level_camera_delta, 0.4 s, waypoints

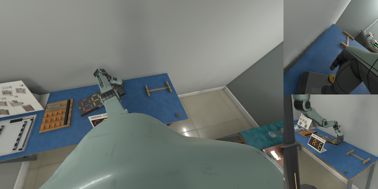R -235 813 589, -1 100 2, 99 1 16, 34, tips 19 19 149, 19 93 150, 8 52 90, -13 49 79. Base. Camera 863, 0 86 51, 100 0 0

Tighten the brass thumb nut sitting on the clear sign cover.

R501500499500500500497t500503500i500497500m500500500r500500500
